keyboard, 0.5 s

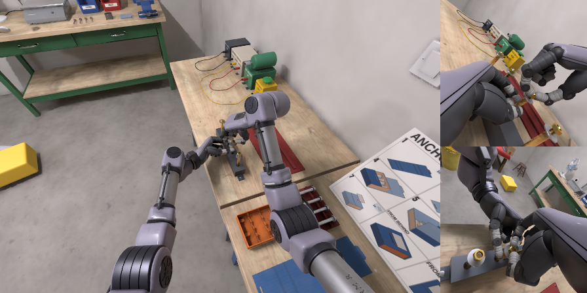R 49 557 460, 1 100 0, -93 1 36, 1, tips 14 34 108, 22 55 109, 5 44 69, -11 40 61, -27 38 55. L 42 585 457, 99 16 2, 2 0 -100, 5, tips 15 -37 125, 21 -57 125, 5 -56 125, -12 -43 56, -28 -41 51. Base. Head -16 52. Camera 1457, 0 78 62, 100 0 0

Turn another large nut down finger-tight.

R> d3 s2 e57 x1 middle 0 0 -5 ring 0 1 -3 little 0 1 -3 L> x5
